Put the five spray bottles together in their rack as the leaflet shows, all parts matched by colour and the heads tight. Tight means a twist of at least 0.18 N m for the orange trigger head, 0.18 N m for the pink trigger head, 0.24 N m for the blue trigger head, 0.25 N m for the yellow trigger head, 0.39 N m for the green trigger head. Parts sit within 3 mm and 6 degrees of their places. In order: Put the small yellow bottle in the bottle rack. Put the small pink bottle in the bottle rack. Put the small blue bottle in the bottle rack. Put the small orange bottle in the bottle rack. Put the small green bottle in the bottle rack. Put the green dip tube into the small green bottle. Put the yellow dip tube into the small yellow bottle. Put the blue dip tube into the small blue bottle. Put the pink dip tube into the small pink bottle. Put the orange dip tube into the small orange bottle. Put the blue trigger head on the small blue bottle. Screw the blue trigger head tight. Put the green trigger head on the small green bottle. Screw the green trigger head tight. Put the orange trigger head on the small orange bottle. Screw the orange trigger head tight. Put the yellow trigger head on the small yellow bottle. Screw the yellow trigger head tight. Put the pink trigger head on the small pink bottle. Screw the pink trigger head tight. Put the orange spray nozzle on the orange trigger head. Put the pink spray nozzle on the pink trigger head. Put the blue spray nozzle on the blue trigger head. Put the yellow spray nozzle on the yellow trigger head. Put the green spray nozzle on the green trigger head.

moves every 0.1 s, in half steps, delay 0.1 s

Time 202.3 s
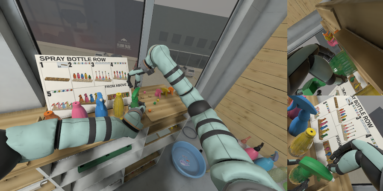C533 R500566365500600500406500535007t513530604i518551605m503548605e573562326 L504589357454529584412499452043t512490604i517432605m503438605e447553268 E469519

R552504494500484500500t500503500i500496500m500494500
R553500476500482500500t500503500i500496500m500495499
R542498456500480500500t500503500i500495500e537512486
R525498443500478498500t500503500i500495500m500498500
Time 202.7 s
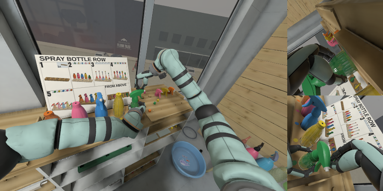C533 R510567363500600500403500524000t513534604i518547605m503543605e581563324 L504589356454529584412499452043t512490604i517432605m503438605e447553268 E469519

R501498440500480498500t500500501i500497500m501500500
R477498441498480500500t501509497i500493497m500496499
R458498454498480500500t502519492i499488495m501493497 Lt502474495
R445498472498480500500t503524488i499485492m501493496
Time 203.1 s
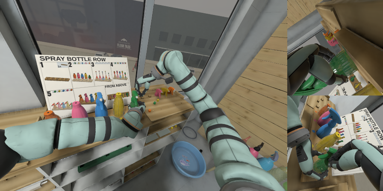C533 R508567349500600500400500507000t513537604i518543605m504539604e584565323 L504589357453528584412500452043t514491605i516433605m503440604e446553268 E469519

R440500497498478500500
R443498519500478500500
R456496538500480500500i500485493
R474498551502482500500t501513494i501490496m498498499
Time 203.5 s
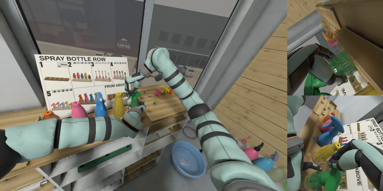C533 R496567352501600499400500490000t513538604i516543605m506539604e570564326 L504589357454529584412500452043t512491604i516433605m503439605e447553268 E469519

R498498554502482502500t500505498i501496499m498501501
R522496553502480502500t500500499i500499499m498501501
R542498540502480500500t501508496i498493497m500499499
R555498520502480500500t502518491i498486493m500495497
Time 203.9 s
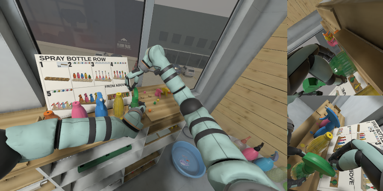C533 R498567363500600499403500477000t513537603i518545605m503540605e564561327 L505589356454529584412499452043t511491604i517433605m503438605e447553268 E469519

R558496497502480500500t502520490i499485493m500494497e522502495
R555496476502482500500m501495497
R542498460500482498500t504518491i499484492
R526498453500484498500i502483492
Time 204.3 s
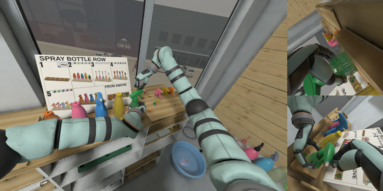C533 R511568361500600501408500461000t512540602i515545605m503539604e572561326 L504589356454529584412499452043t511491604i517433605m503439605e447553268 E469519

R508498454500486498500m501495497
R496498460498488500500
R495494474498490500500i498485493
R500486492
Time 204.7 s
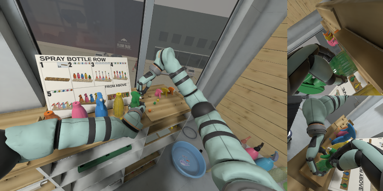C533 R512567354500600501412500453000t512541602i519543605m504539604e577562325 L504589357454528584412500452043t512491604i516433605m503439604e447553268 E469519

R500474498t502512494i498489495m500498498
R498464498t501494500i498504499m499512501
R490470498500498500500t500474502i501520501m499525502
R480484503t499468502i502524501m499526502
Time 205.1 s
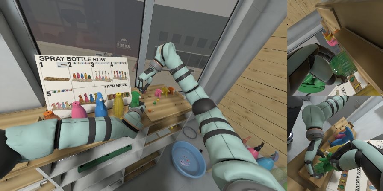C533 R511562354500600500412500452002t513535603i518549605m503550605e575557326 L504589357454529584412499452043t512491604i517433605m503439605e447553268 E469519

R472496507i500520501m500519501
R470500509t500487500 Lt503476496i500514498m501507499
R472500507 Lt503474495i500516497m501508498
R476500505t501499500i499500499
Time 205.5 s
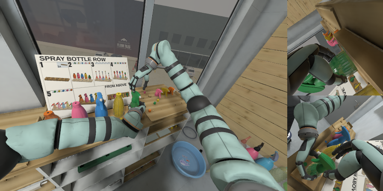C533 R505562356500600500413500451046t512510604i518569606m503569606e568556327 L504589357454529584412499452043t511491604i517433605m503438605e447553268 E469519

R484498503
hold
hold
R500498496500504500500 Lt503481497i500511498m501506498
